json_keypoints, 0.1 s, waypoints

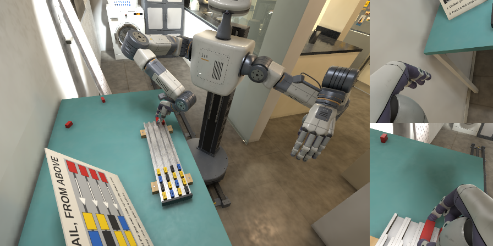R 420 -124 55, 36 -31 -88, -64 -77 1, 17, tips 15 25 124, 15 68 125, 7 45 63, -10 43 56, -22 42 51. L 406 464 241, 0 0 -100, -100 0 0, 96, tips 15 12 123, 21 -106 124, 4 -106 125, -13 -107 122, -28 -104 102. Base. Camera 973 347 663, -66 -37 -66, -54 84 7
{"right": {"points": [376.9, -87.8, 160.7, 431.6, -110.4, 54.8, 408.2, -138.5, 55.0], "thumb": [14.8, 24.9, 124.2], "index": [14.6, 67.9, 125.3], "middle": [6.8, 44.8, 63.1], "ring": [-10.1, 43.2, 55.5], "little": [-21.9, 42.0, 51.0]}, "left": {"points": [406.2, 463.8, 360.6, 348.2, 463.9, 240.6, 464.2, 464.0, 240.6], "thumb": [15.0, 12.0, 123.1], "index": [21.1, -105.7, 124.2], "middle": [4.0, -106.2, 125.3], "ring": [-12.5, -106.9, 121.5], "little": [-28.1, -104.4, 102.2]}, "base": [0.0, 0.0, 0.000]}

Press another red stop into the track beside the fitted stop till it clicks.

{"right": {"points": [375.6, -90.3, 154.1, 426.0, -117.7, 48.2, 412.3, -134.5, 48.3], "thumb": [16.2, 45.2, 119.2], "index": [17.7, 47.8, 119.4], "middle": [6.8, 44.9, 63.1], "ring": [-10.3, 43.5, 55.3], "little": [-21.4, 42.0, 51.0]}, "left": {"points": [406.5, 463.2, 360.2, 348.4, 463.3, 240.2, 464.4, 463.4, 240.2]}, "base": [-0.1, -0.2, 0.000]}
